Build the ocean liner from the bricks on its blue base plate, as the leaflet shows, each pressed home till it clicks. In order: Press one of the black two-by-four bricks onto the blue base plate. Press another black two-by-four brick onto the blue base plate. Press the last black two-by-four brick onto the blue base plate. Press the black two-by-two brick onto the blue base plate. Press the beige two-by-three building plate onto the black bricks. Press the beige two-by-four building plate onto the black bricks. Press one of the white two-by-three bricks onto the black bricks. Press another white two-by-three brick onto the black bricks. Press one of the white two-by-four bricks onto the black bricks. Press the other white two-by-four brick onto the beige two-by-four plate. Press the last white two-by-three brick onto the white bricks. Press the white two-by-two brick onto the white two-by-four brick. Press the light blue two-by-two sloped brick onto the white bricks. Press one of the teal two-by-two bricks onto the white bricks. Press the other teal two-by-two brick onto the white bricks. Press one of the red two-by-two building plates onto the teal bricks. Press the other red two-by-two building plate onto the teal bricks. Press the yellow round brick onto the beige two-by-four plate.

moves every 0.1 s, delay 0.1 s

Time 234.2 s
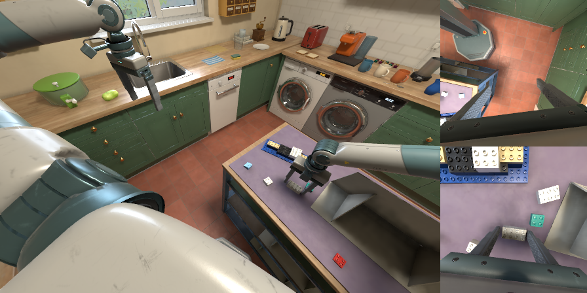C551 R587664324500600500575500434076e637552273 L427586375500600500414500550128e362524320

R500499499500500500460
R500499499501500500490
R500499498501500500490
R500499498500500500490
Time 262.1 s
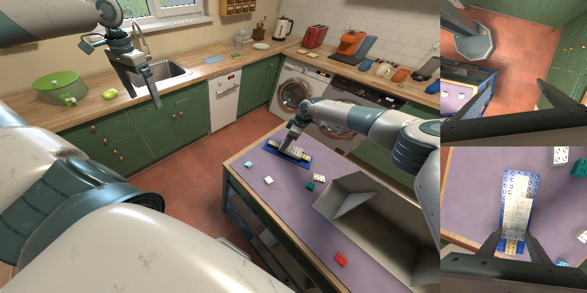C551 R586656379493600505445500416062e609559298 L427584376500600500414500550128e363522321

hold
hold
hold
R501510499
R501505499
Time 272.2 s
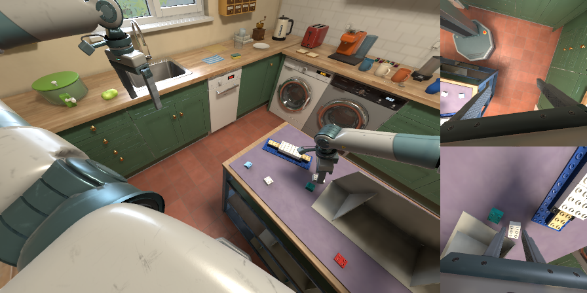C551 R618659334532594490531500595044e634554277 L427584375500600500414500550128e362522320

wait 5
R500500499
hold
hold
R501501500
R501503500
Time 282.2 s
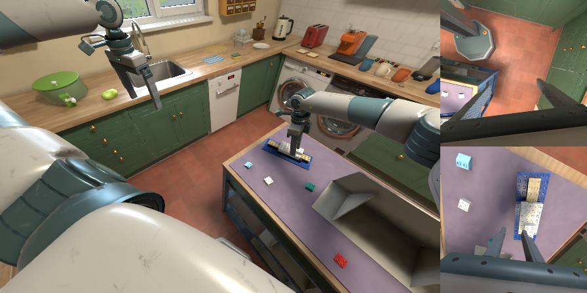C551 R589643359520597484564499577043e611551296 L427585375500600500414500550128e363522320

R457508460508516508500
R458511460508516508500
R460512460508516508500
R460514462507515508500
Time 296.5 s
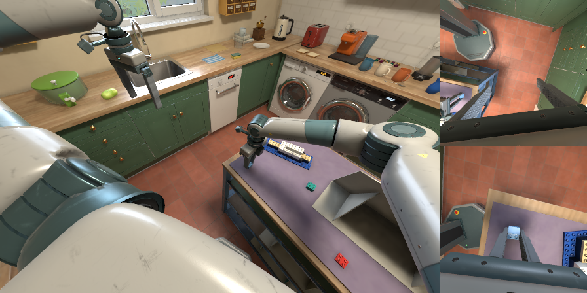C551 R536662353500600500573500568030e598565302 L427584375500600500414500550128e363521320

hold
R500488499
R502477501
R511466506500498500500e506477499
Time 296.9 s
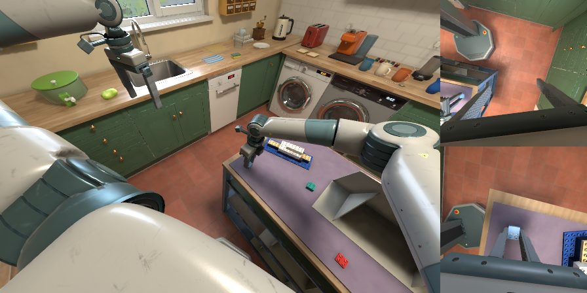C551 R536661353500600500573500569030e598564302 L427584375500600500414500550128e363521320

R523463511500496501500
R535462517500494501500
R542467520500493500500
R547473523500492500500
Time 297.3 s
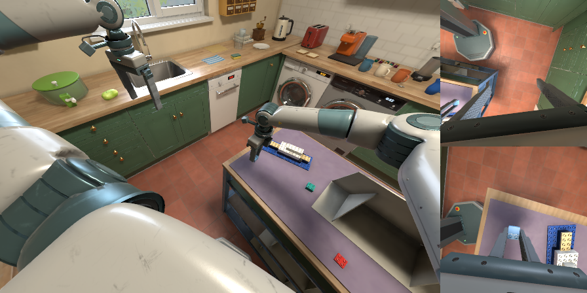C551 R544650357499600500569501572030e602558301 L427585375500600500414500550128e363522320

R549481524500492500500
R551487525500492500500
R553489526501491499500
R554491527501491499500
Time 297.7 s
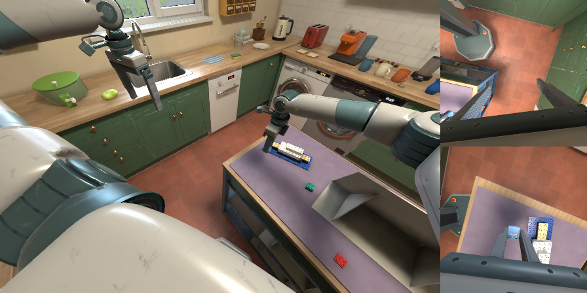C551 R560644366499600499562501579030e607554298 L427585375500600500414500550128e363522320

R554493526501492499500
R553501526
R549509524
R533518516
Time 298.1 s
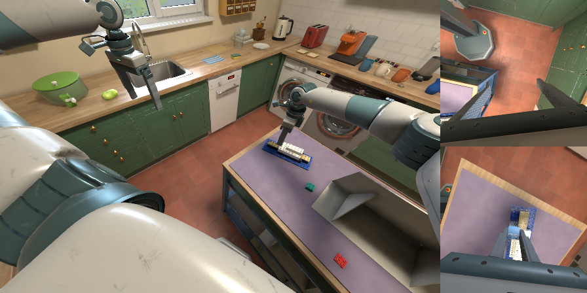C551 R578642376499600499555501583030e608555298 L427585375500600500414500550128e363522320

R516522508
R504517502501499499500
hold
hold
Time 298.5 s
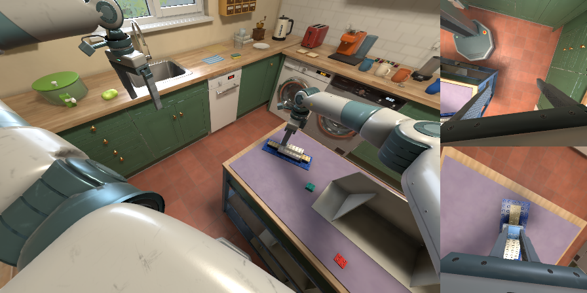C551 R584649379500600500555500584030e605561299 L427585375500600500414500550128e363522319

R500499498
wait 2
R501500496
R501500494
R501501494
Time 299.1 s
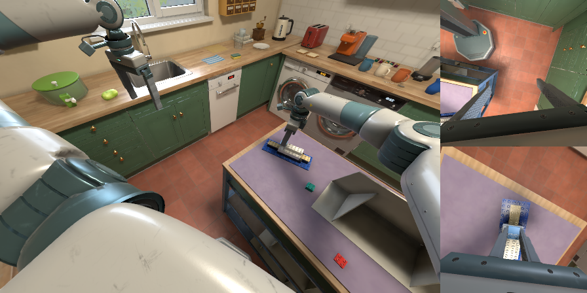C551 R584649379500600500554500584030e605561299 L427585375500600500414500550128e363522320

R501502495
hold
R500501498
hold
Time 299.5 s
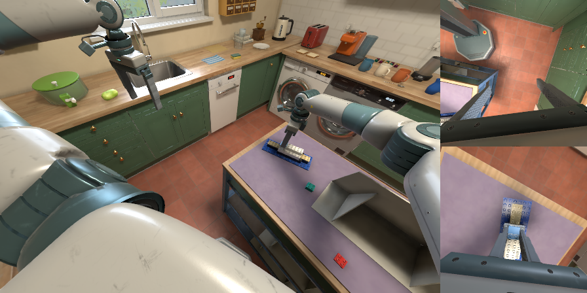C551 R585650378500600500554500584030e607562298 L427585375500600500414500550128e363522320

hold
R501499498
R502500498
R502502498
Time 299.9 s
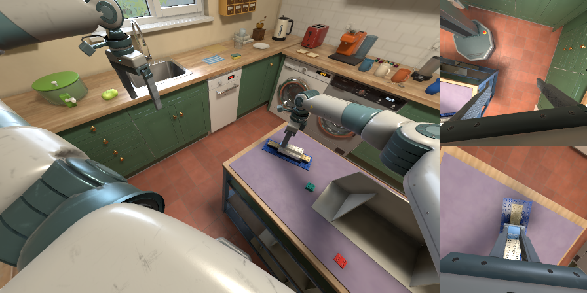C551 R585650378500600500554500584030e607562298 L427585375500600500414500550128e363522320

R501503498
R500503498
hold
hold
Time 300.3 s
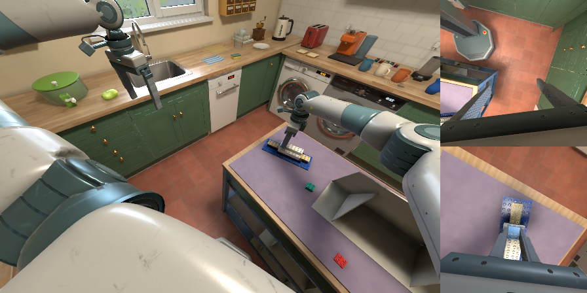C551 R585652378500600500554500584030e607562298 L427585375500600500414500550128e363522320

hold
R500502499
R500505499
R500507498
R500510498
R500512498
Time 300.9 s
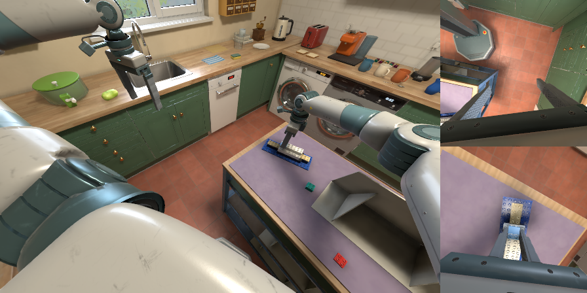C551 R585652378500600500554500584030e606563299 L427585375500600500414500550128e363522320

R500512498
R500512498
hold
hold
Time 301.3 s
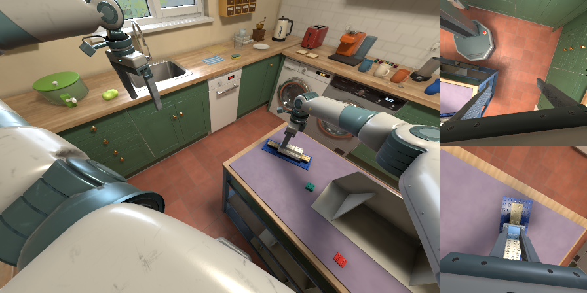C551 R586653379500600500554500584030e606564299 L427585376500600500414500550128e363522321

R500508498
R500504498
R500500498
R500497498
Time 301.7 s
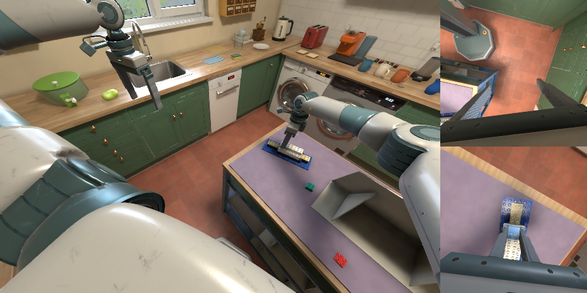C551 R585652379500600500554500584030e606563299 L427585376500600500414500550128e363522321

R500496498
R500495498
hold
hold
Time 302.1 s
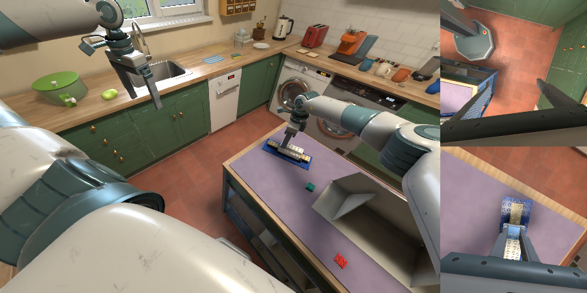C551 R585652378500600500554500584030e607563298 L427585375500600500414500550128e363522319

hold
hold
R501500499
R500501498
R500501498
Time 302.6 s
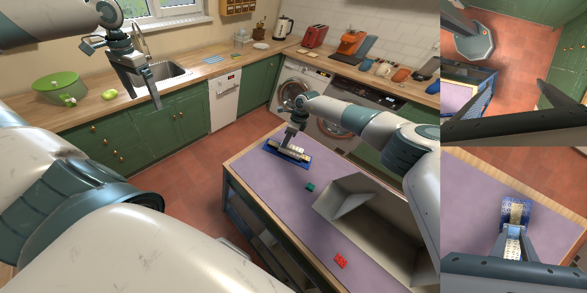C551 R585652378500600500554500584030e607562298 L427585375500600500414500550128e363522319

hold
hold
R500499498500500500515
R500499498500500500513
hold
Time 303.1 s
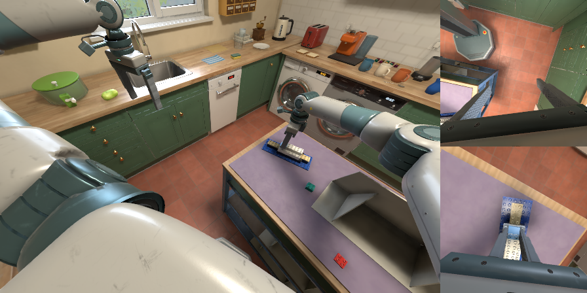C551 R585652378500600500554500584030e607563298 L427585375500600500414500550128e363522320

hold
R501498499
R501496499
R500492498
R499481498
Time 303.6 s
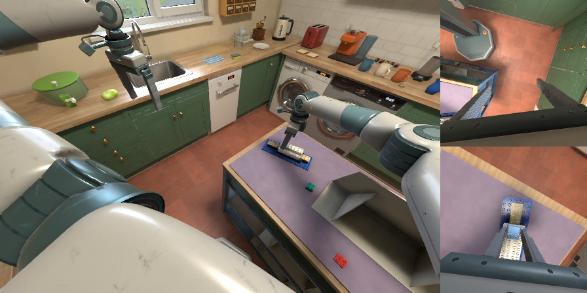C551 R585652378500600500554500584043e606563298 L427585375500600500414500550128e363522320

R499473498
R500475499
hold
R500495498
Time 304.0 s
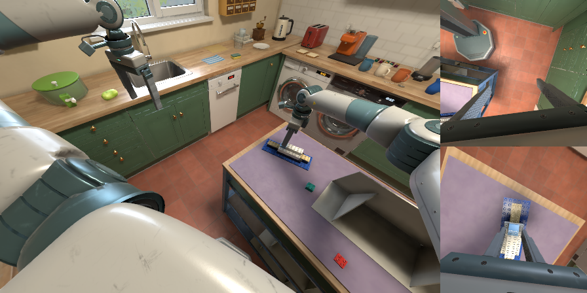C551 R585645378500600500554500584043e608558298 L427585375500600500414500550128e363522320

hold
hold
R503498486499501498500
R507497472497502495500
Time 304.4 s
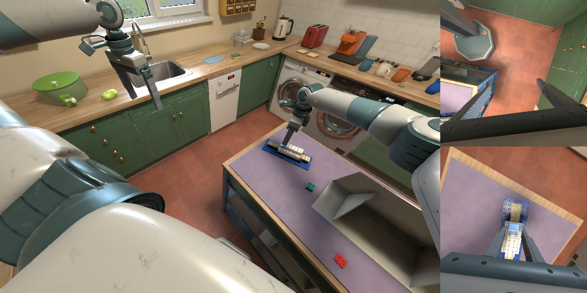C551 R585644378500600500554500584043e608558297 L427585375500600500414500550128e363522320

R512495455495502492500
R516494444493502490500
R518497436492503490500e525481482 Le502500502
R519500433491504490500
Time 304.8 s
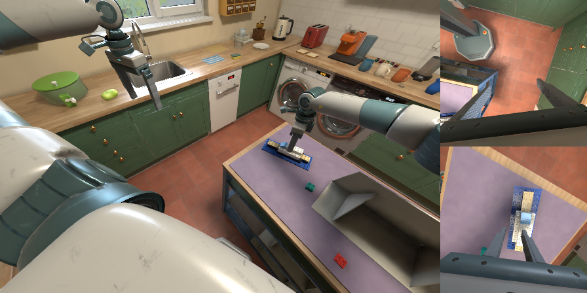C551 R589643364509599494556499583043e615554293 L427585375500600500414500550128e363522320

R519507433492505491500
R519513434493505492500
R520518436493506493500
R520521439494505494500
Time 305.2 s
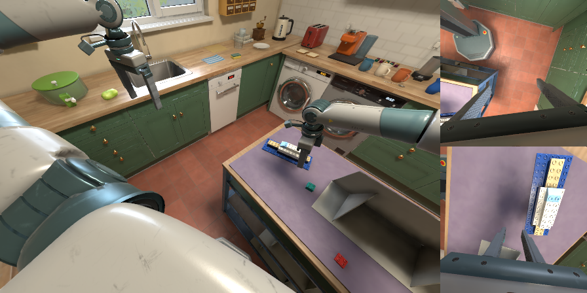C551 R595645342519597486561500579043e625548286 L427584375500600500414500550128e363522320

R519521451495504496500
R515518465
R510512481499501499500
hold
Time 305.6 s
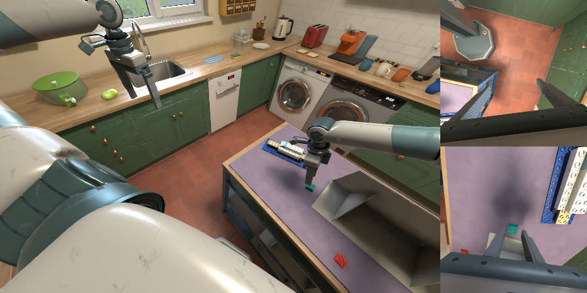C551 R601652327523595480564500577043e632550279 L427584375500600500414500550128e363522320

hold
hold
hold
hold
R503506497
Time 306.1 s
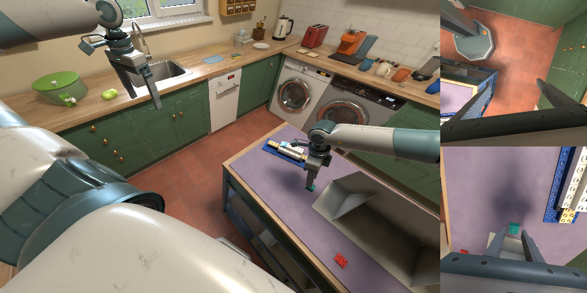C551 R602653325524595480564500577043e633551278 L427584375500600500414500550128e363522320

R506512495500499500500
R508519493
R508520494
R506519495
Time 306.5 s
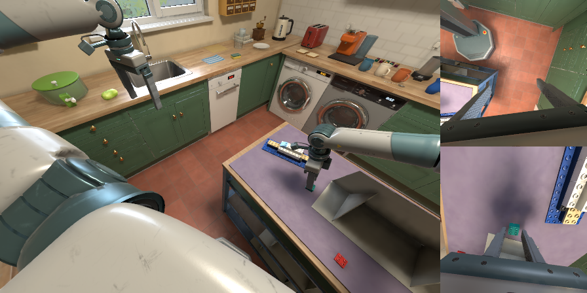C551 R603657324524595480563500577043e633553277 L427584375500600500414500550128e363522320

R504516496
R503510497
R502505497
R502502498
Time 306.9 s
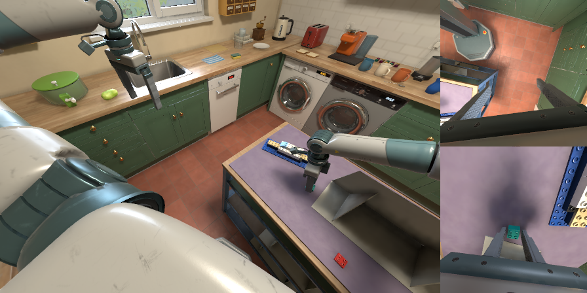C551 R605663323524595480563500577043e634557277 L427584375500600500414500550128e363522320

hold
hold
hold
R500499499500500500460
R500499499500500500460
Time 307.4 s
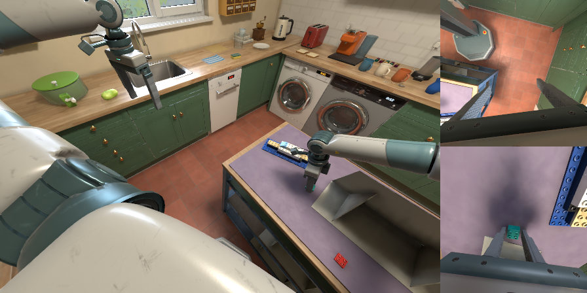C551 R605663323524595480563500577043e634558277 L427584375500600500414500550128e363522320

R500499499500500500460
hold
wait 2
R498489501
R495477505
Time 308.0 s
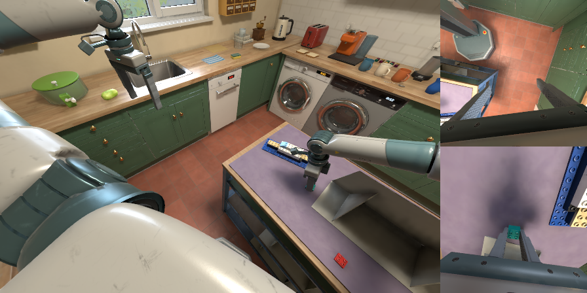C551 R605663323524595480563500577031e634558277 L427584375500600500414500550128e363522320

R492461511
R489454517
R489455528500498500500e483475518
R490461539500497500500
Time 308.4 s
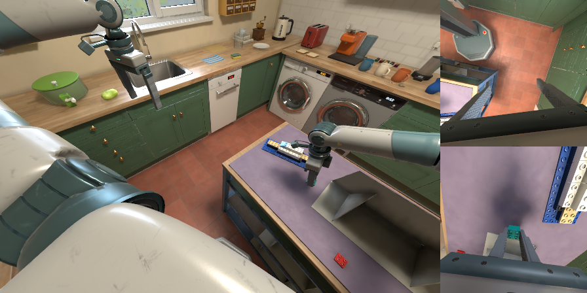C551 R603653327524595480563500577031e633552278 L427584375500600500414500550128e362522320

R492469548500496500500
R495474553500495500500
R499481556500494500500
R504488557501494500500
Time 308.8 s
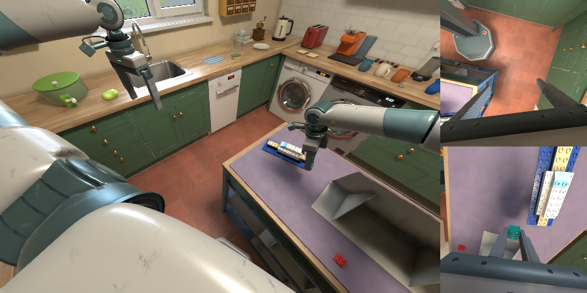C551 R600642342524595481560501580031e624547286 L427585375500600500414500550128e363523320

R507497558501495500500
R509505555502496499500
R507513540
R504518522
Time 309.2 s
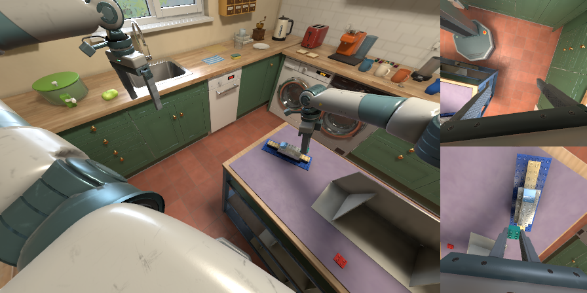C551 R601640362524595481556502583031e610551296 L427585375500600500414500550128e363522320

R502514507501499499500
hold
hold
hold
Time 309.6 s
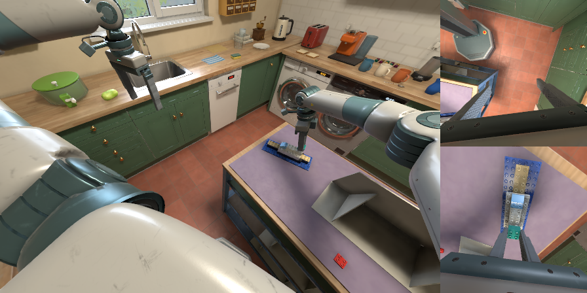C551 R602645367526595483554501584031e605555299 L427585375500600500414500550128e363522319

hold
R500500497
R500501496
R500502496
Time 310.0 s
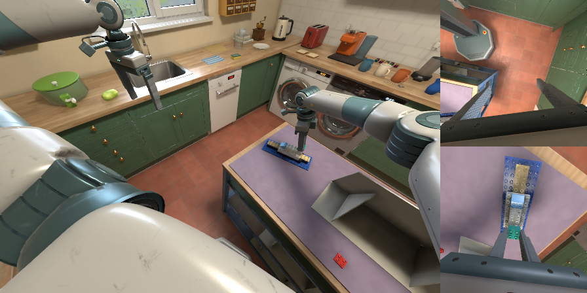C551 R602645368526595483554501584031e605556300 L427585375500600500414500550128e363522320

R500502497
hold
hold
hold
